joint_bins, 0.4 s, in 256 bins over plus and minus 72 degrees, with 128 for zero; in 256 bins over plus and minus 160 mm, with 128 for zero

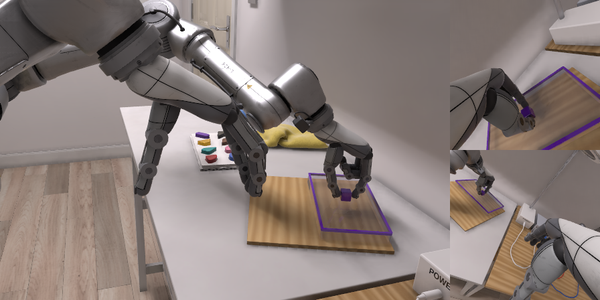R joints 61 92 -23 137 89 -90 63, 504 -329 1022, 0 0 -100, 100 0 0, 104, tips 9 -10 133, 25 112 135, 7 113 135, -11 113 131. L joints 107 25 -109 70 83 -42 67, 824 -47 849, 4 -1 -100, -98 21 -4, 9, tips 16 -32 135, 16 -69 136, 7 -47 80, -11 -43 71. Torso joints 509. Base. Camera 469 -774 1235, 14 92 -37, 99 -14 2

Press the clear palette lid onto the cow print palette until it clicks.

128 128 128 128 128 128 128 255 128 128 128 128 128 128 128 128 128 128 128 128 129 128 129 128 129 127 127 0 129 120 125 129 137 125 128 128 127 128 128 127 128 128 128 128
